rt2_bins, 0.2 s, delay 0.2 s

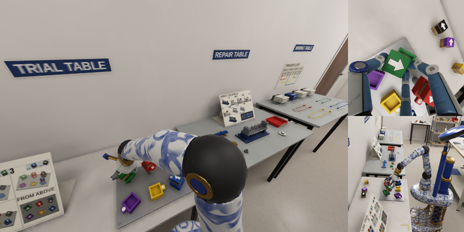R 456 287 140, 39 27 -88, 65 -75 6, 36, tips 0 -51 148, 11 6 146, -12 6 146. Base. Camera 28 130 678, 84 -20 -50, -23 -97 0

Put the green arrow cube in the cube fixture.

0 131 127 123 128 127 128 217 128 128 128 128 128 128 128 128 128 128 128 128
